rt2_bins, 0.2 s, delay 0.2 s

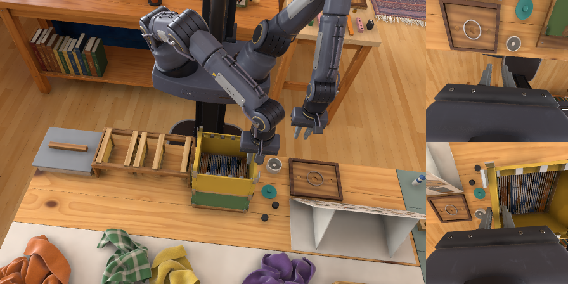R 485 173 227, 0 1 -100, 0 -100 -1, 22. L 331 341 182, 0 0 -100, 0 -100 0, 22. Camera 1058 42 1122, -57 -1 -82, -9 99 6

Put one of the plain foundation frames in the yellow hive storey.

0 119 101 149 127 128 128 199 129 127 135 128 128 128 203
